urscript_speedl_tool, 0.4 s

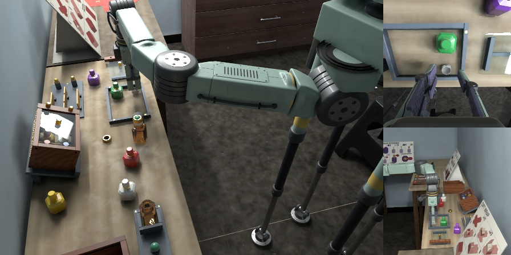R -200 644 913, 0 100 0, -25 0 97, 44. Camera 699, 0 69 72, 100 0 0

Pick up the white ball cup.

speedl(in_tool([-0.001, 0.002, 0.019, 0.02, 0.01, 0.00]), a=5)
rq_move(173)
